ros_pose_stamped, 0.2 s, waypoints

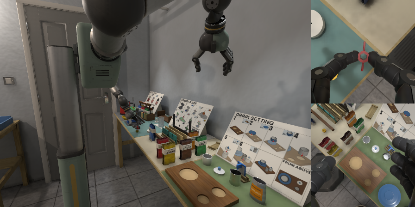R 414 -423 1321, 45 45 -77, 71 -71 0, 79, tips 0 -49 145, 23 47 146, 0 47 147, -23 48 147. L 326 258 882, 35 -36 -86, -78 -62 -6, 8, tips 0 14 144, 23 -86 141, 0 -12 145, -23 -86 141. Base. Camera -33 -860 1296, 42 89 -19, 90 -43 -1
right_pose: {position: {x: 0.4144, y: -0.4232, z: 1.3214}, orientation: {x: -0.869, y: -0.359, z: -0.314, w: 0.131}}
right_gripper: {position: 0.0789}
right_thumb: {thumb_x: 0.0000, thumb_y: -0.0492, thumb_z: 0.1449}
right_index: {index_x: 0.0230, index_y: 0.0475, index_z: 0.1465}
right_middle: {middle_x: 0.0000, middle_y: 0.0474, middle_z: 0.1465}
right_ring: {ring_x: -0.0230, ring_y: 0.0476, ring_z: 0.1466}
left_pose: {position: {x: 0.3262, y: 0.2583, z: 0.8824}, orientation: {x: 0.866, y: -0.427, z: 0.246, w: 0.087}}
left_gripper: {position: 0.0084}
left_thumb: {thumb_x: 0.0000, thumb_y: 0.0143, thumb_z: 0.1441}
left_index: {index_x: 0.0230, index_y: -0.0861, index_z: 0.1414}
left_middle: {middle_x: 0.0000, middle_y: -0.0118, middle_z: 0.1453}
left_ring: {ring_x: -0.0230, ring_y: -0.0858, ring_z: 0.1409}
base: {forward: 0.0000, left: 0.0000, turn_left: 0.000}

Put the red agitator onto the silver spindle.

right_pose: {position: {x: 0.4143, y: -0.4237, z: 1.3213}, orientation: {x: -0.869, y: -0.360, z: -0.314, w: 0.130}}
right_gripper: {position: 0.0793}
right_thumb: {thumb_x: 0.0000, thumb_y: -0.0490, thumb_z: 0.1448}
right_ring: {ring_x: -0.0230, ring_y: 0.0475, ring_z: 0.1466}
left_pose: {position: {x: 0.3264, y: 0.2586, z: 0.8857}, orientation: {x: 0.864, y: -0.431, z: 0.246, w: 0.089}}
left_gripper: {position: 0.0000}
left_thumb: {thumb_x: 0.0000, thumb_y: 0.0036, thumb_z: 0.1399}
left_index: {index_x: 0.0230, index_y: -0.0784, index_z: 0.1451}
left_middle: {middle_x: 0.0000, middle_y: 0.0051, middle_z: 0.1381}
left_ring: {ring_x: -0.0230, ring_y: -0.0777, ring_z: 0.1445}
base: {forward: 0.0002, left: -0.0001, turn_left: 0.000}
